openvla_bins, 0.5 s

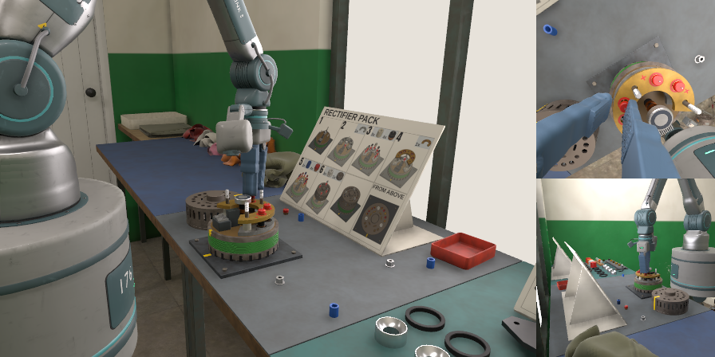R -37 24 929, -3 98 18, -32 16 -93, 20. Camera 399, 0 -96 -27

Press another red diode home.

128 131 129 128 128 128 57
